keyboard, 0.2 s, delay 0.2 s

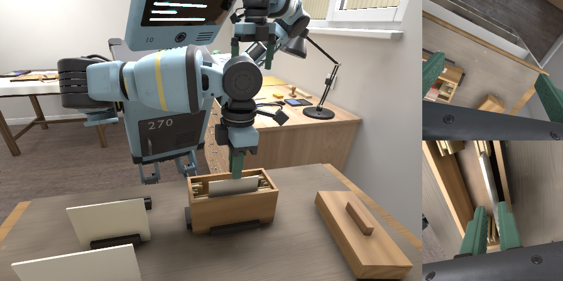R 53 299 410, 0 100 0, 19 0 -98, 14. L 126 125 708, 0 100 0, 91 0 42, 110. Base. Camera 473, 0 48 88, 100 0 0

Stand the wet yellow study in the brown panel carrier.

R> a17 r9 s10
